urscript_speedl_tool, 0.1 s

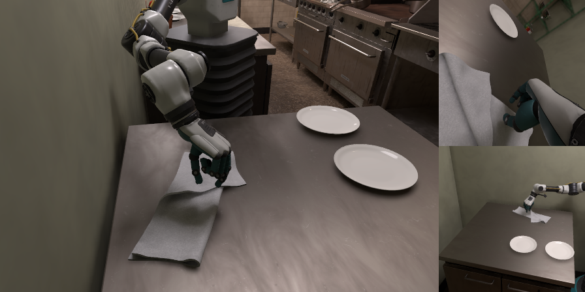R -23 418 513, -10 97 -20, 98 6 -20, 15, tips 15 26 124, 15 68 125, 6 44 74, -10 40 66, -21 39 60. Camera 487, 0 54 84, 100 0 0

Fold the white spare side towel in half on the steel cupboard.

speedl(in_tool([0.103, 0.075, 0.001, -0.13, 0.20, -0.66]), a=5)
rq_move(216)
set_thumb([0.000, 0.000, 0.000])
set_index([0.000, 0.000, 0.000])
set_middle([0.000, 0.000, 0.000])
set_ring([0.000, 0.000, 0.000])
set_little([0.000, 0.000, 0.000])
